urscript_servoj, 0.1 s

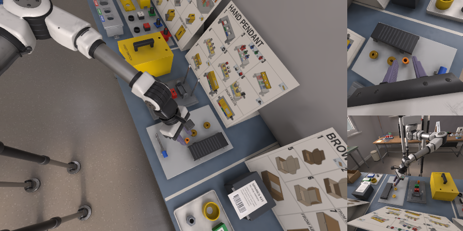R joints -55 93 105 111 96 38 -4, 778 -98 56, 37 -48 -80, -80 -60 0, 38. Torso joints 641. Base. Camera 586 -208 652, 28 32 -91, 90 -41 14
servoj([-0.9655, 1.6188, 1.8346, 1.9397, 1.6736, 0.6595, -0.0763])
rq_move(168)
set_torso([0.641])
set_base([0.000, 0.000, 0.0000])

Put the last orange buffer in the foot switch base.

servoj([-0.9465, 1.5963, 1.8576, 1.9173, 1.7046, 0.6453, -0.0851])
